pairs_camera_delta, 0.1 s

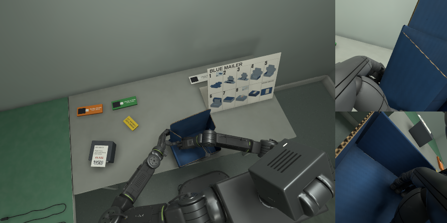R 111 204 1145, 0 29 96, -100 9 -2, 72, tips 11 -4 104, 17 80 105, 4 81 105, -10 81 102, -23 81 90. L 39 132 1054, 83 -13 54, 38 84 -38, 49, tips 13 -6 104, 18 -68 105, 3 -68 105, -11 -69 102, -23 -70 92. Base. Camera 1947, -3 -40 -92

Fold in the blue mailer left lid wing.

R: position x=+1 y=+3 z=+7 rotation rx=+0.0 ry=+0.3 rz=-0.2 grip=-3 thumb thumb_x=+1 thumb_y=+3 thumb_z=+1 index index_x=+1 index_y=+0 index_z=+0 ring ring_x=+0 ring_y=+0 ring_z=+0 little little_x=+0 little_y=+1 little_z=-1 | L: position x=+2 y=-1 z=+1 rotation rx=-0.2 ry=-0.1 rz=-0.1 grip=-1 thumb thumb_x=+1 thumb_y=-1 thumb_z=+0 index index_x=+0 index_y=+0 index_z=+0 middle middle_x=+0 middle_y=+0 middle_z=+0 ring ring_x=+0 ring_y=+0 ring_z=+0 little little_x=+0 little_y=+0 little_z=+0 | base forward=+0 left=+0 turn_left=+0.0
